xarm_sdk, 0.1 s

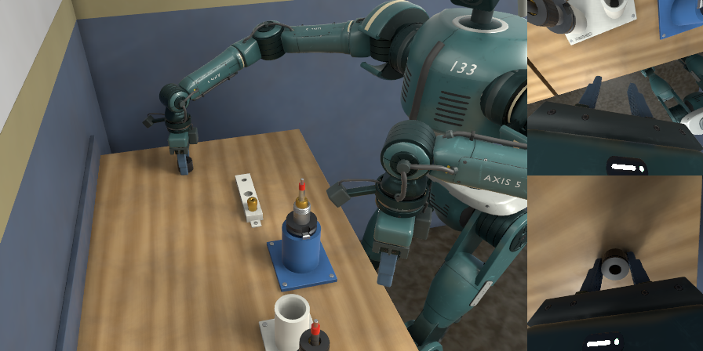R 535 -440 13, 0 0 -100, -44 -90 0, 43. L 432 261 222, 0 0 -100, -73 -69 0, 47. Base. Camera 815 621 761, -36 -72 -59, -89 46 -3
right.set_servo_cartesian([535.5, -439.9, 12.9, 179.8, 0.2, -26.2])
right.set_gripper_position(329)
left.set_servo_cartesian([432.1, 261.0, 222.4, 180.0, 0.2, -46.7])
left.set_gripper_position(363)
base.move(0.0, 0.0, 0.0)

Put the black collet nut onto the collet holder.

right.set_servo_cartesian([535.5, -439.9, 14.9, 179.8, 0.2, -25.7])
right.set_gripper_position(250)
